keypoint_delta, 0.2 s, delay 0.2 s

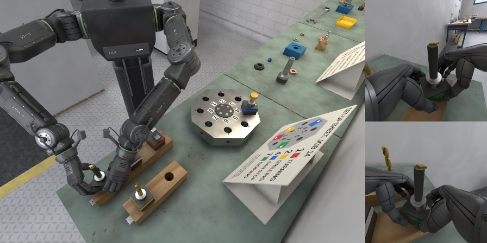R -277 638 264, 56 83 6, 8 1 -100, 46, tips 12 9 104, 18 67 105, 3 68 105, -10 65 102, -24 64 92. L -246 638 268, -56 83 -4, -7 0 100, 53, tips 13 -6 105, 17 -71 105, 3 -71 106, -10 -73 102, -23 -69 93. Base. Camera 720, 1 77 64, 100 -1 0

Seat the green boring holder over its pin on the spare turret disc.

R500501500501500485499499514t502542485i499475494m500487497r501494499l500500500 L500500500500500482498500517t500492500i500502500m500501500r500508500l500495498 B500500500
